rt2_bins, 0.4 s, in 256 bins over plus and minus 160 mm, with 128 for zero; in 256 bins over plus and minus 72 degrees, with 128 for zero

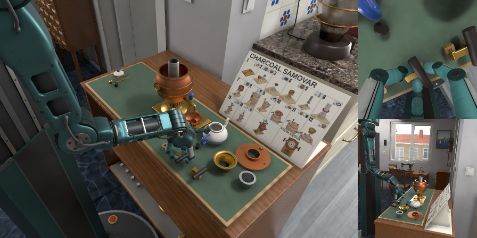R 272 271 46, 0 0 -100, 1 -100 0, 21, tips 0 -17 153, 18 11 154, -16 9 153. Base. Camera 475 -305 778, -26 70 -67, 94 35 0

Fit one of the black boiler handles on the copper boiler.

0 128 128 145 128 128 128 248 128 131 127 125 125 126 131 127 127 128 128 128
